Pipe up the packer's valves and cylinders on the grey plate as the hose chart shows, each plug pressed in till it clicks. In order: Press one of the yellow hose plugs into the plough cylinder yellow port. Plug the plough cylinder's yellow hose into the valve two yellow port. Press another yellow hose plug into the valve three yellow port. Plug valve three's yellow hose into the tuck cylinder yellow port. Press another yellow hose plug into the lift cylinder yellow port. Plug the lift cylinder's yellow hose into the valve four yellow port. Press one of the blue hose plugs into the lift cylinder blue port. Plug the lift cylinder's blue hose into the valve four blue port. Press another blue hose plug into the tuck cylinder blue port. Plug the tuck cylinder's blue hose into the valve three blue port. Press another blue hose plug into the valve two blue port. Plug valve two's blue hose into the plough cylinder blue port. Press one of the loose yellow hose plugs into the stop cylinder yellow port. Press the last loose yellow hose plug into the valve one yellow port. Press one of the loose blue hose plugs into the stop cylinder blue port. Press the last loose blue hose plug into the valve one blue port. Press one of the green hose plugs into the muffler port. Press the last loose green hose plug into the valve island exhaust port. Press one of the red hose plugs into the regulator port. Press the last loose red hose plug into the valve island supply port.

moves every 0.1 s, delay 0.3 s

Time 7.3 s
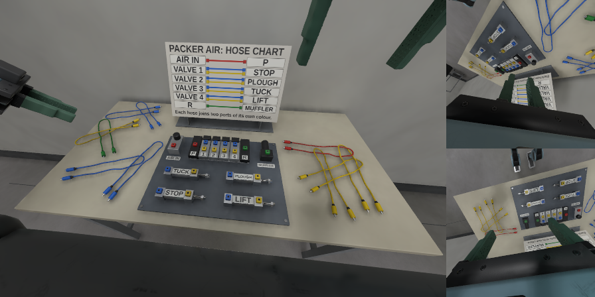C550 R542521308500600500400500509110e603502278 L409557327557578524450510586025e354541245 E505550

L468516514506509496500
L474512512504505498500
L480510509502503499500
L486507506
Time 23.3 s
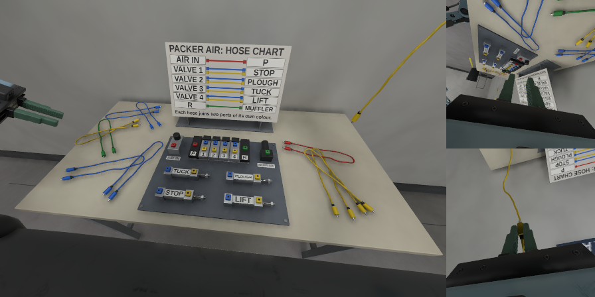C550 R613467346505564576400500507013e616494258 L382570339572567519475500597025e356544253 E505550

hold
hold
hold
hold
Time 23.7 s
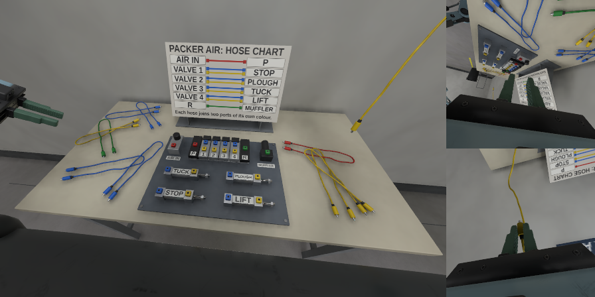C550 R613467346505564576400500507013e616494258 L382570339572567519475500597025e356544253 E505550

hold
hold
hold
hold
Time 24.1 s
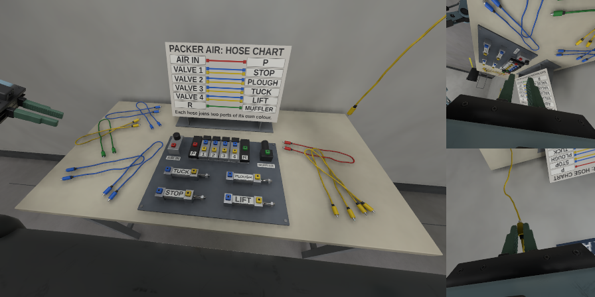C550 R613467346505564576400500507013e616494258 L382570339572567519475500597025e356544253 E505550

hold
hold
hold
hold
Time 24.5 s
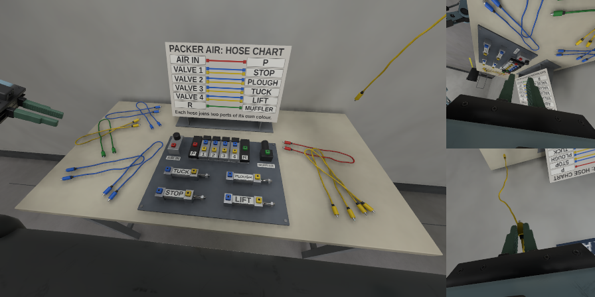C550 R613467346505564576400500507013e616494258 L382570339572567519475500597025e356544253 E505550

hold
hold
hold
hold
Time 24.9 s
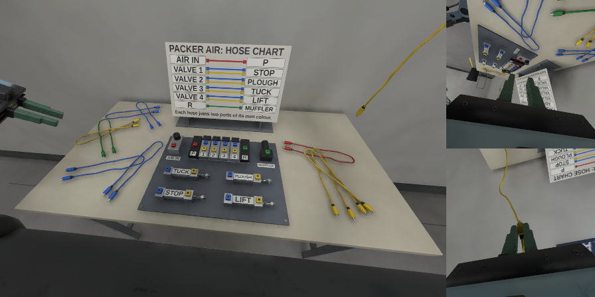C550 R613467346505564576400500507013e616494258 L382570339572567519475500597025e356544253 E505550

hold
hold
hold
hold
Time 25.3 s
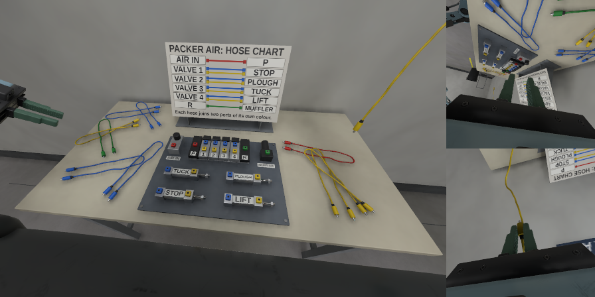C550 R613467346505564576400500507013e616494258 L382570339572567519475500597025e356544253 E505550

hold
hold
hold
hold
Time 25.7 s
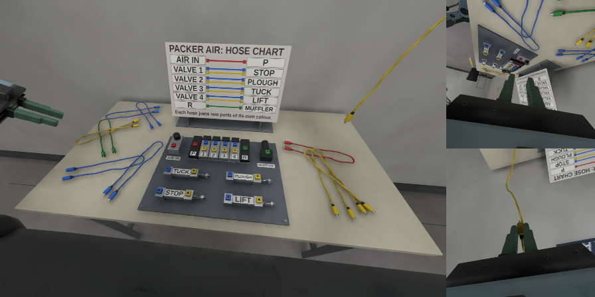C550 R613467346505564576400500507013e616494258 L382570339572567519475500597025e356544253 E505550

hold
hold
hold
hold
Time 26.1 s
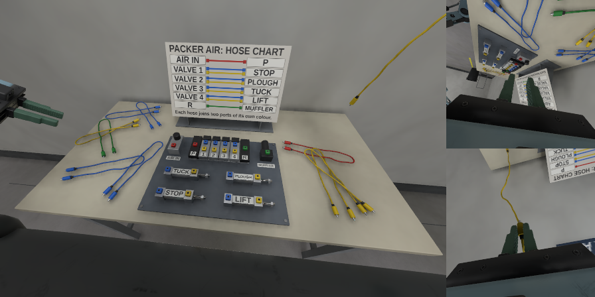C550 R613467346505564576400500507013e616494258 L382570339572567519475500597025e356544253 E505550

hold
hold
hold
hold
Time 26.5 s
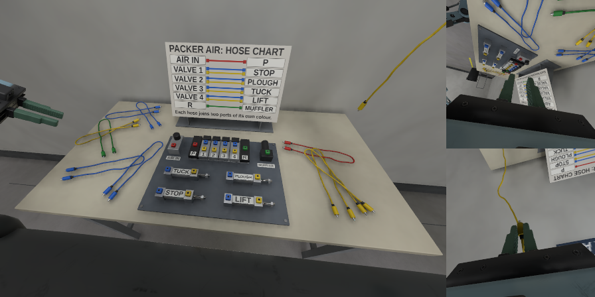C550 R613467346505564576400500507013e616494258 L382570339572567519475500597025e356544253 E505550

hold
hold
hold
hold
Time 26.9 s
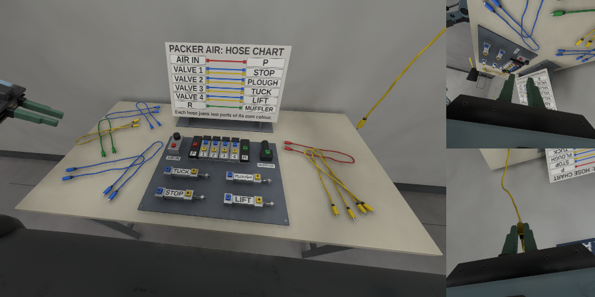C550 R613467346505564576400500507013e616494258 L382570339572567519475500597025e356544253 E505550

hold
hold
hold
hold
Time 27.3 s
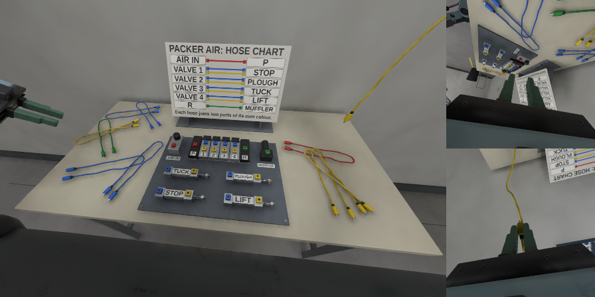C550 R613467346505564576400500507013e616494258 L382570339572567519475500597025e356544253 E505550

hold
hold
hold
hold
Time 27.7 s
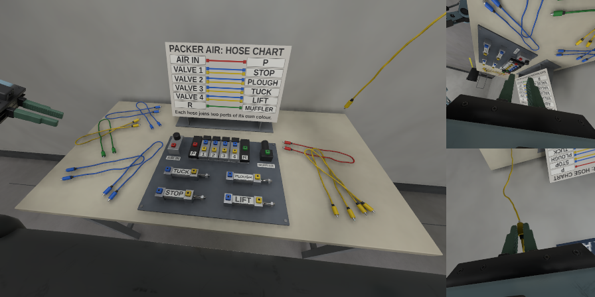C550 R613467346505564576400500507013e616494258 L382570339572567519475500597025e356544253 E505550

hold
hold
hold
hold
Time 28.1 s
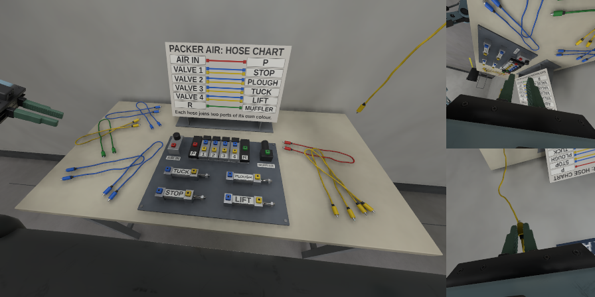C550 R613467346505564576400500507013e616494258 L382570339572567519475500597025e356544253 E505550

hold
hold
hold
hold
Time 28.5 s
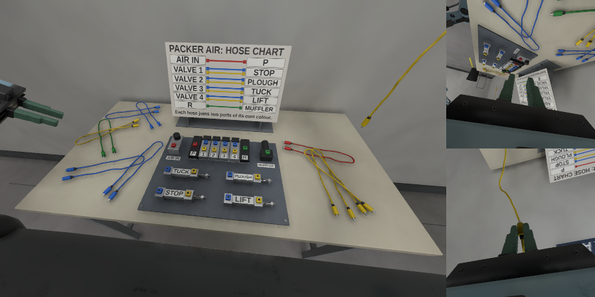C550 R613467346505564576400500507013e616494258 L382570339572567519475500597025e356544253 E505550

hold
hold
hold
hold
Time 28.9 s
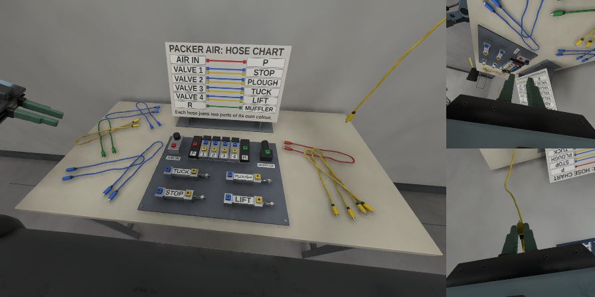C550 R613467346505564576400500507013e616494258 L382570339572567519475500597025e356544253 E505550

hold
hold
hold
hold
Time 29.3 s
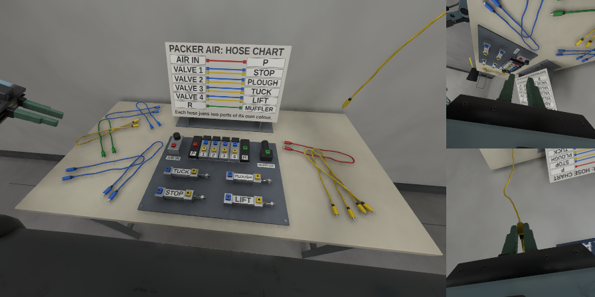C550 R613467346505564576400500507013e616494258 L382570339572567519475500597025e356544253 E505550

hold
hold
hold
hold
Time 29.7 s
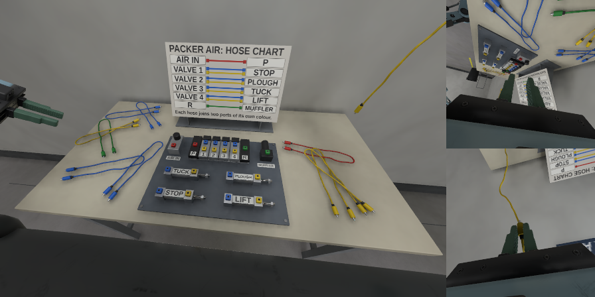C550 R613467346505564576400500507013e616494258 L382570339572567519475500597025e356544253 E505550

hold
hold
hold
hold
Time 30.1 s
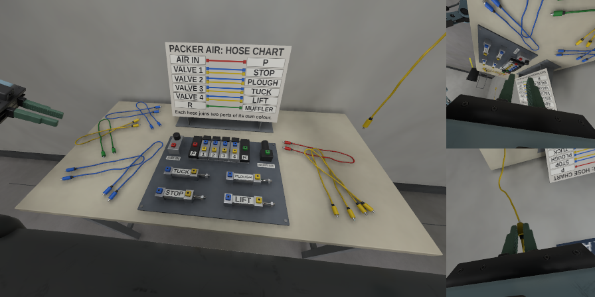C550 R613467346505564576400500507013e616494258 L382570339572567519475500597025e356544253 E505550

hold
hold
hold
hold
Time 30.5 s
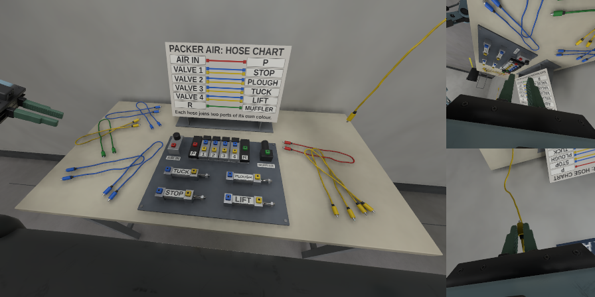C550 R613467346505564576400500507013e616494258 L382570339572567519475500597025e356544253 E505550

hold
hold
hold
hold
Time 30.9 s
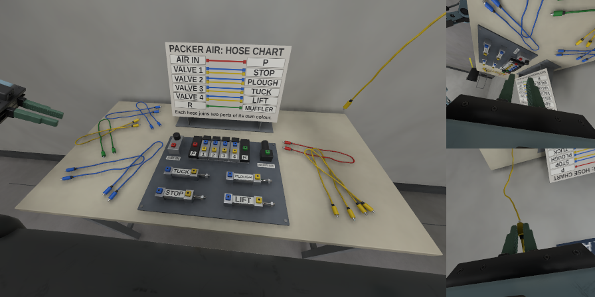C550 R613467346505564576400500507013e616494258 L382570339572567519475500597025e356544253 E505550

hold
hold
hold
hold
